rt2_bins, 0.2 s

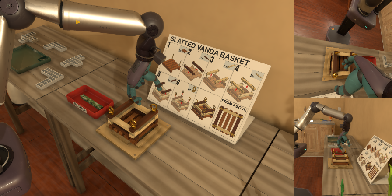R 574 -82 183, 45 -10 -89, -84 30 -46, 66, tips 15 8 125, 24 93 125, 6 86 126, -10 40 66, -22 39 60. Base. Camera 189 -617 672, 46 65 -61, 81 -58 -1

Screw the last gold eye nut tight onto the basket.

0 108 123 152 128 128 128 88 128 128 128 128 127 128 128 128 128 128 128 128 128 128 128 128 128 128
